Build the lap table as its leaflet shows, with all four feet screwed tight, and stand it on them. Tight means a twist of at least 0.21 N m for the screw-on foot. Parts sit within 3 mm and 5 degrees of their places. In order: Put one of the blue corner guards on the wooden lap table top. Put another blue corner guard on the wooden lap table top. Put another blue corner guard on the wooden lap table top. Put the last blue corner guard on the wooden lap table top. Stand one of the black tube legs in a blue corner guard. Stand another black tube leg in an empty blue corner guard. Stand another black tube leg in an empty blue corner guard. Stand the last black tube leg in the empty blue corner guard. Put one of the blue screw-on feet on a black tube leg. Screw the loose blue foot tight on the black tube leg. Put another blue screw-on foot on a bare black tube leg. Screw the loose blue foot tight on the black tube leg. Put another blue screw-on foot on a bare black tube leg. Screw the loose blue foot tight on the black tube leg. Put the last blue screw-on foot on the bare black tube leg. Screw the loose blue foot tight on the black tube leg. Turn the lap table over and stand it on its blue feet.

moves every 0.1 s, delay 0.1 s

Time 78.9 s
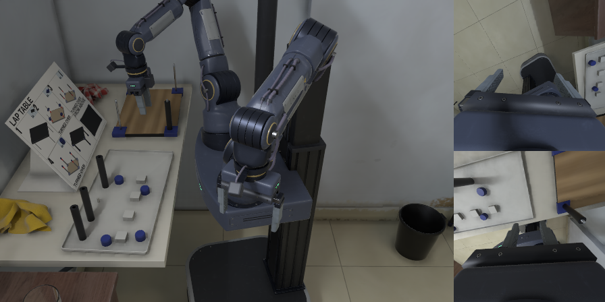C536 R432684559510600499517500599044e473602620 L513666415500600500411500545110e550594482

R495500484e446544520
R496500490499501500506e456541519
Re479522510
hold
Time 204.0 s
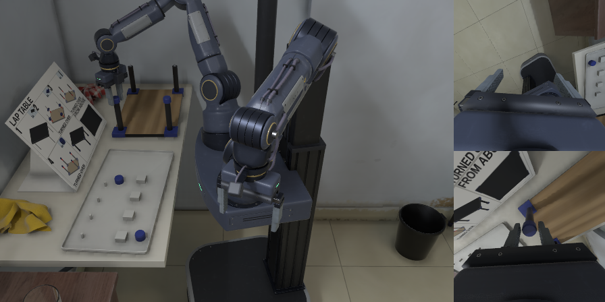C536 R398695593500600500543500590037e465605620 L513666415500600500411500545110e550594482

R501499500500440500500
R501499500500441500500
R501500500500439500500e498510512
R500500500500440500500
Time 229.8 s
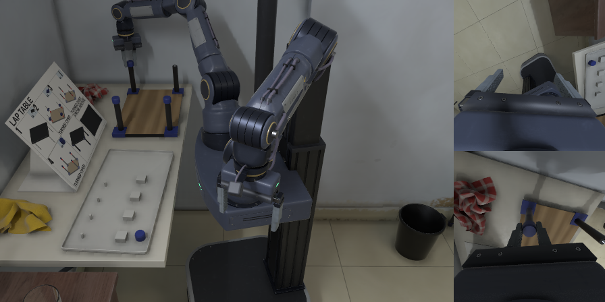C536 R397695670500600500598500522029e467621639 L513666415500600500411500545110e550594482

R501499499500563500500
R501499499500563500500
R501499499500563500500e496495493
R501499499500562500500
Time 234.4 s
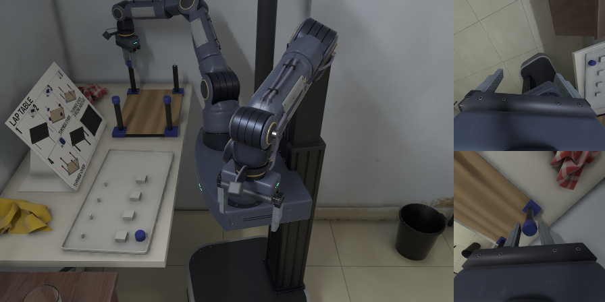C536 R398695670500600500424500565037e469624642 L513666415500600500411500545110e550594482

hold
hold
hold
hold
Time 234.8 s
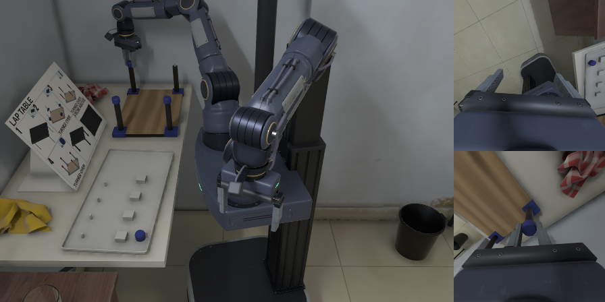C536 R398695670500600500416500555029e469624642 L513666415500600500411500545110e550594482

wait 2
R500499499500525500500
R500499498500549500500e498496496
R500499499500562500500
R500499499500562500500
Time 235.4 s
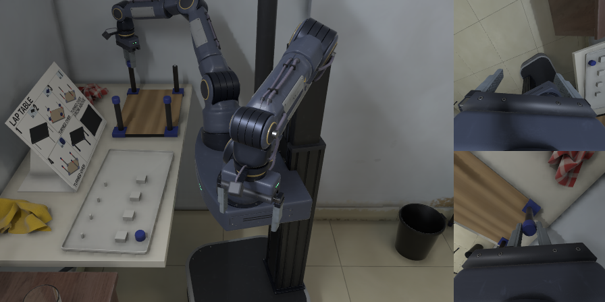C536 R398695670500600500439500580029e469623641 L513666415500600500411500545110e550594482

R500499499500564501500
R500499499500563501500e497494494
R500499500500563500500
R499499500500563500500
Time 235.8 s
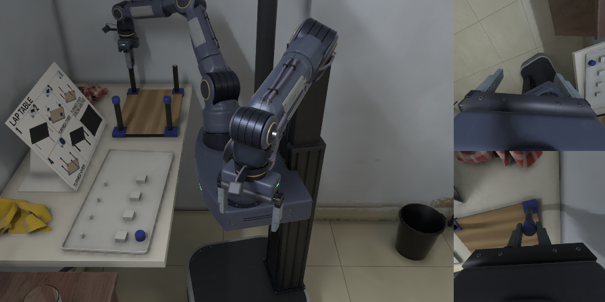C536 R398695670500600500523500597029e467620638 L513666415500600500411500545110e550594482

R499500500500562500500
R499500501500563500500e496496494
R500500501500563500500
R500499501500563500500
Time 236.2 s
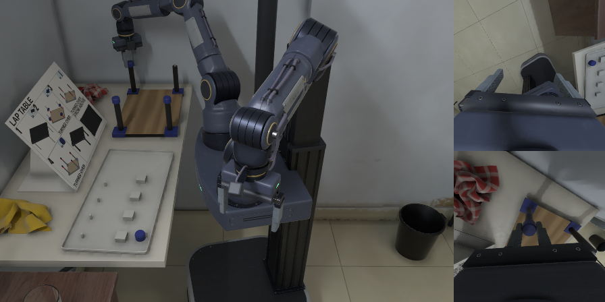C536 R397695670500600500590500543029e465618635 L513666415500600500411500545110e550594482

R501499501501562500500
R501499501501563500500e497497494
R502499501500563500500
R502499501500564500500
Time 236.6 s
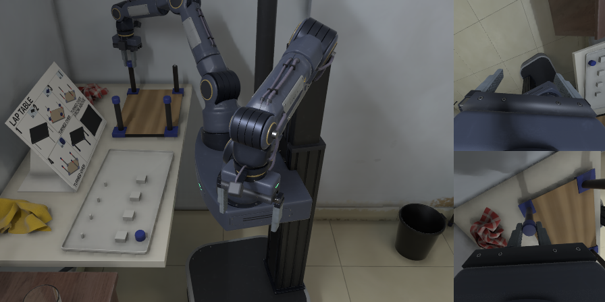C536 R397695670500600500591500458029e463616632 L513667415500600500411500545110e550594482

R502499501500564500500
R501499500500563499500
R501500500500564499500e495498494
R501500499500561500500
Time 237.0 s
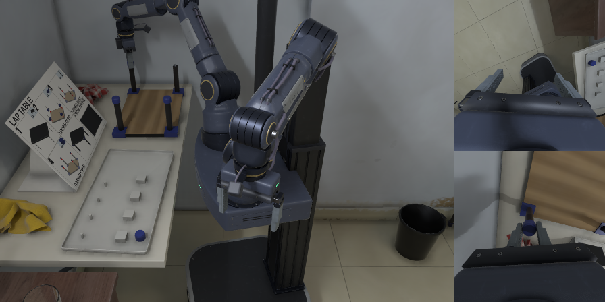C536 R397695671500600500524500403029e461615629 L513666415500600500411500545110e550594482

R502500499500546500500
R502499499500530500514
R502499498500514500508
hold
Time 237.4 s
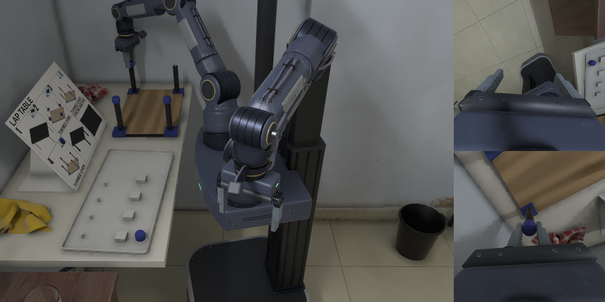C536 R397695671500600500458500409029e459614627 L513666415500600500411500545110e550594482

hold
hold
hold
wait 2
R500499500500475500500
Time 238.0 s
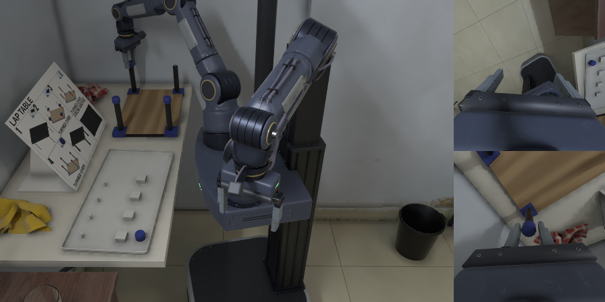C536 R398695671500600500454500411037e459614627 L513666415500600500411500545110e550594482

R501499500500450500500
R501500500500437500500e506504509
R502500500500439500500
R501499499500438500500
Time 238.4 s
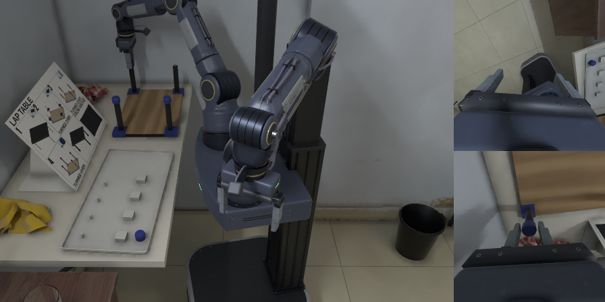C536 R398695671500600500509500400037e460615629 L513666415500600500411500545110e550594482

R500498498500438500500
R500499499500436500500e506505509
R501499500500438500500
R501499500500437500500
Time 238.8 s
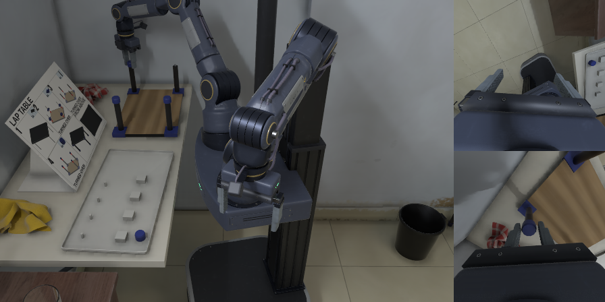C536 R397695670500600500589500454037e463617633 L513666415500600500411500545110e550594482

R500499499500438500500
R500499499500438500500
R501499499500437500500e506506509
R501500500500437500500
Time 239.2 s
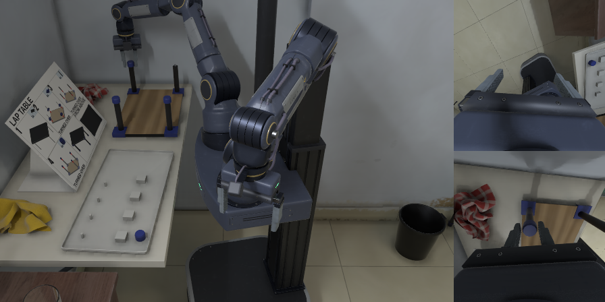C536 R397695670500600500596500529037e464618634 L513666415500600500411500545110e550594482

R501500500500437500500
R500499499500437500500
R501499499500437500500e505506508
R501500499500438500500
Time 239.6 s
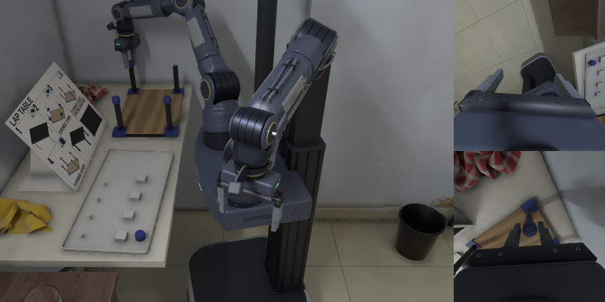C536 R397695670500600500537500593037e467620637 L513666415500600500411500545110e550594482

R501500500500437500500
R500499499500436500500
R501498500500440500500e505508508
R501499500500454500500
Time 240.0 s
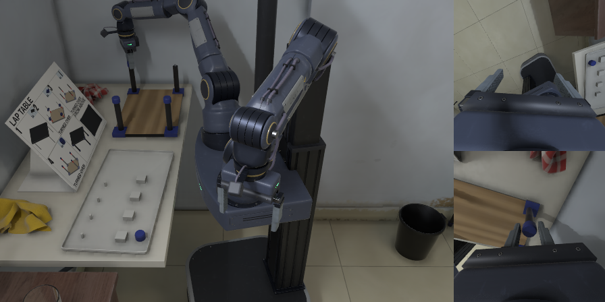C536 R398695670500600500452500588037e468623640 L513666415500600500411500545110e550594482

R501499500500472500484
R500499499500487501500
R501499499500495500500
hold
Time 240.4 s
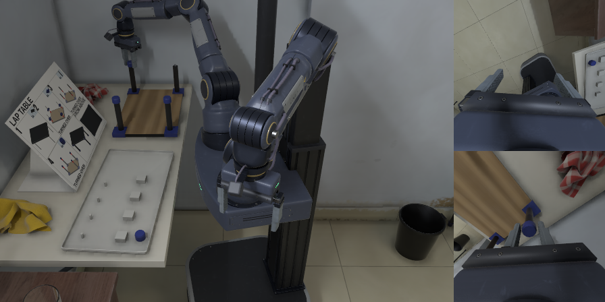C536 R398695670500600500417500556034e470625642 L513666415500600500411500545110e550594482

hold
hold
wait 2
R500499499500525500500
R500499499500550500500
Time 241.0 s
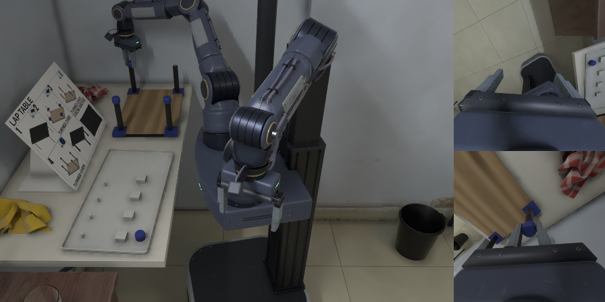C536 R398695670500600500418500557029e469624642 L513666415500600500411500545110e550594482

R500499499500561500500e497494494
R500500499500562500500
R500500499500563500500
R501500499500564500500
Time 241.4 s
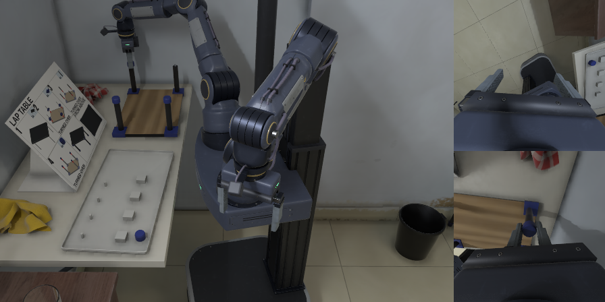C536 R398695670500600500490500599029e468622640 L513666415500600500411500545110e550594482

R501500499500563500500e497495494
R501500499500562500500
R501500499500563500500
R501500499500562500500
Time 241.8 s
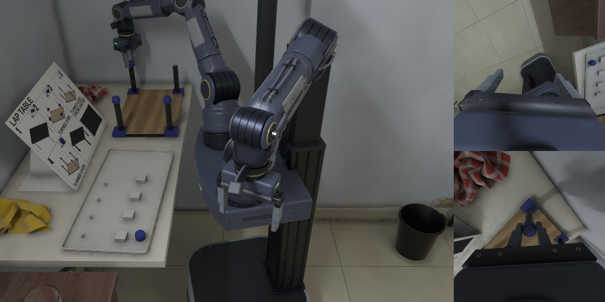C536 R397695670500600500572500570029e466619637 L513666415500600500411500545110e550594482

R501500499500562500500
R501500499500563500500e496497494
R501500498500563500500
R500500498500563500500
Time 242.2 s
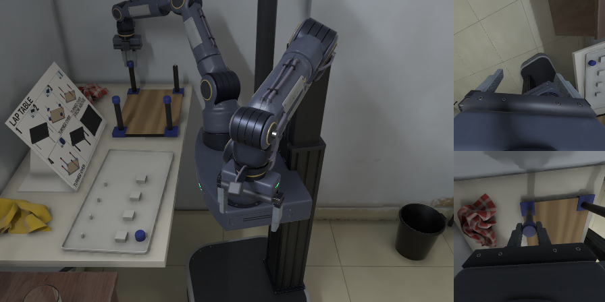C536 R397695671500600500599500489029e464617634 L513666415500600500411500545110e550594482

R500500498500564500500
R500500498500563500500e495497495
R500500499500563500500
R500500499500563500500
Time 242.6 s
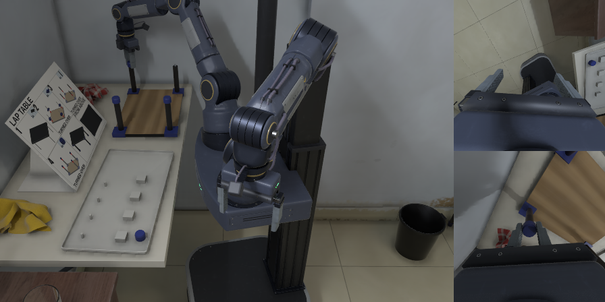C536 R398695671500600500554500416029e462616631 L513666415500600500411500545110e550594482

R500500499500563500500
R500500499500560500500
R500500499500545500500
R500500499500529500515e499500500
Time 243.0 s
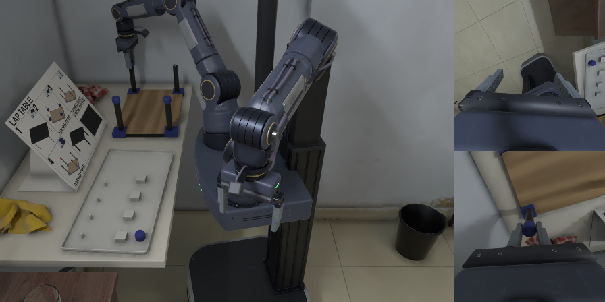C536 R398695671500600500471500404029e459614628 L513666415500600500411500545110e550594482

R500499499500514500508
hold
hold
hold
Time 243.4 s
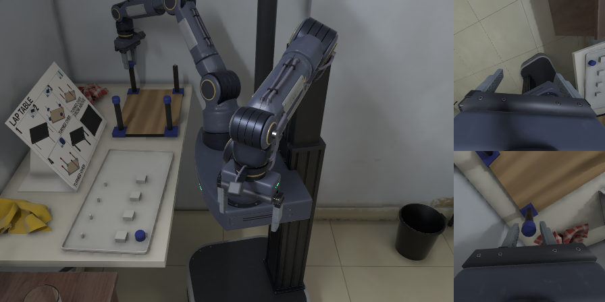C536 R398695671500600500454500411040e459614628 L513666415500600500411500545110e550594482

hold
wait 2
R501500500500475500500
R501500499500450500500
R501499500500437500500
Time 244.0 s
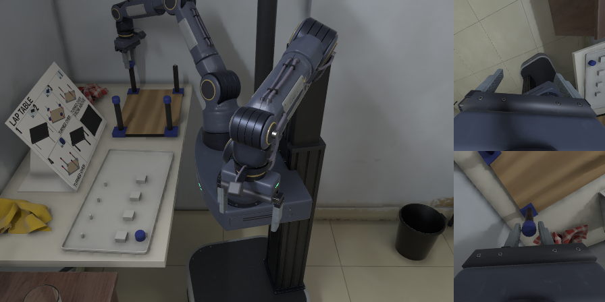C536 R398695671500600500464500407037e459614628 L513666415500600500411500545110e550594482

R500498499500438501500
R500499500500438501500e507505509
R501500499500438500500
R501500500500437500500
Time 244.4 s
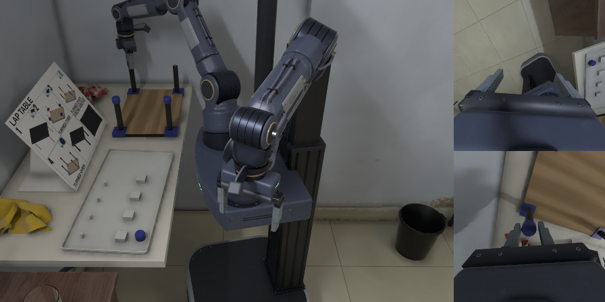C536 R397695671500600500550500414037e462615630 L513666415500600500411500545110e550594482

R500498499500436500500
R501499499500438500500
R501499499500438500500e505505509
R501499500500437500500
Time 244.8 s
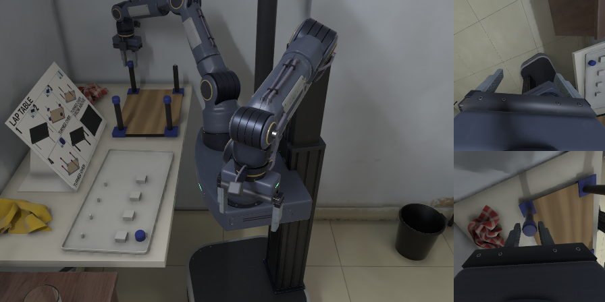C536 R397695670500600500599500485037e463617633 L513666415500600500411500545110e550594482

R501499500500437500500
R500499499500438500500
R501499499500438500500e505507509
R501499500500437500500
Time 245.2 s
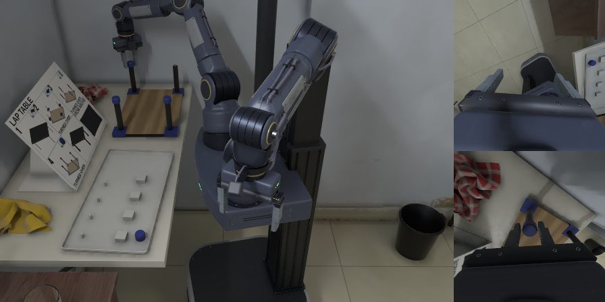C536 R397695670500600500574500567037e466619636 L513666415500600500411500545110e550594482

R501500500500437500500
R500499500500437500500
R501499499500437500500e505506507
R501499499500437501500
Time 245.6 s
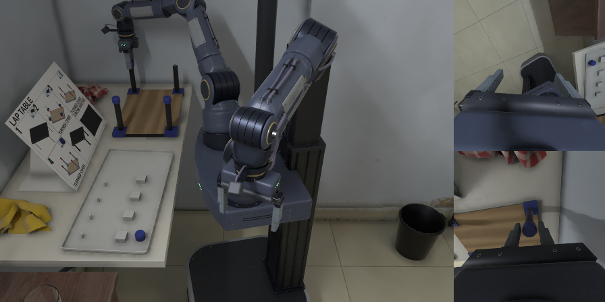C536 R397695670500600500494500600037e467622639 L513666415500600500411500545110e550594482

R501500500500439501500
R501499500501454500500
R500499499501471500484e502505505
R500499499500486500500
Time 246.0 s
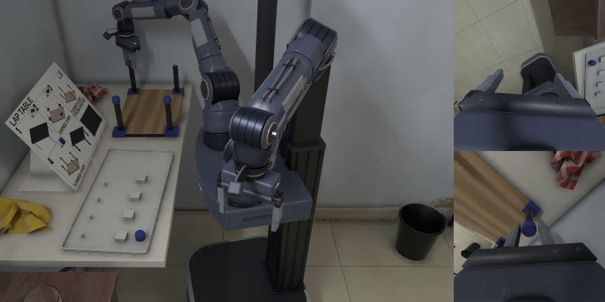C536 R398695670500600500424500565037e469624642 L513666415500600500411500545110e550594482

hold
R501499499
hold
hold
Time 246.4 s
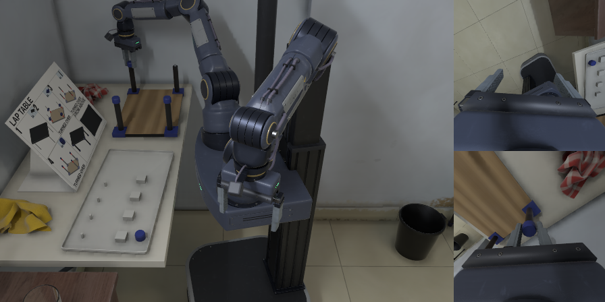C536 R398695670500600500416500555029e470625643 L513666415500600500411500545110e550594482

hold
hold
R501499499500525500500
R501499499500549500500
R501499499500562500500
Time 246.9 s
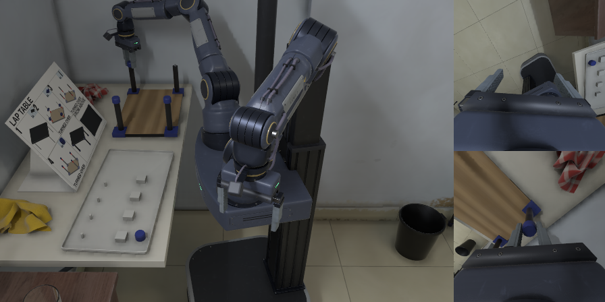C536 R398695670500600500431500572029e469624642 L513666415500600500411500545110e550594482

R501499499500562500500e497493493
R501499499500562500500
R501499499500564500500
R501499498500563500500
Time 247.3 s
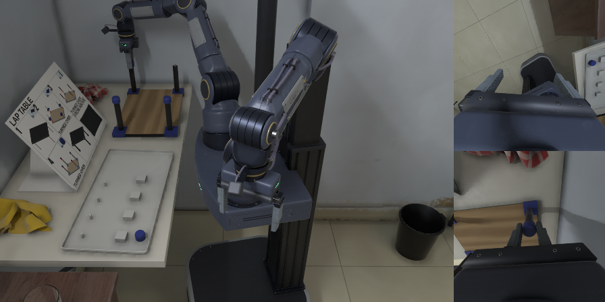C536 R398695670500600500512500599029e468621639 L513666415500600500411500545110e550594482

R501499498500563499500e496496494
R501499498500563499500
R501499499500563500500
R501499499500563500500
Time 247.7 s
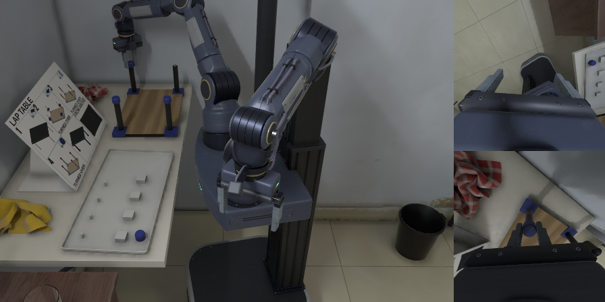C536 R397696670500600500585500553029e466619636 L513666415500600500411500545110e550594482

R501499499500563500500
R501499499500562500500e496497495
R501499499500563500500
R501499499500563500500
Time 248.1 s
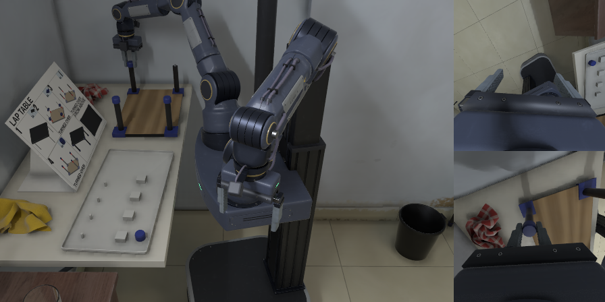C536 R397696671500600500595500468029e464617633 L513666415500600500411500545110e550594482

R501499499500563500500
R501499499500562500500
R501499499500563500500e495498495
R501499499500564500500
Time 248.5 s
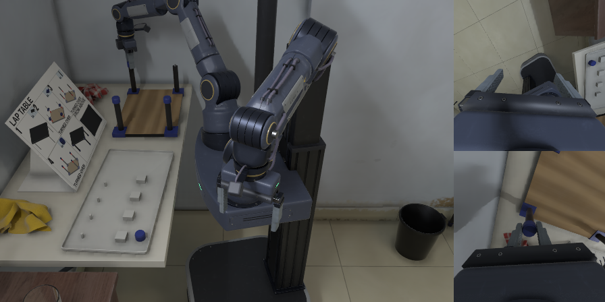C536 R397696671500600500534500406029e461615630 L513666415500600500411500545110e550594482

R501499499500561500500
R501499499500546500500
R501499500500528500515
R501499500500514500508
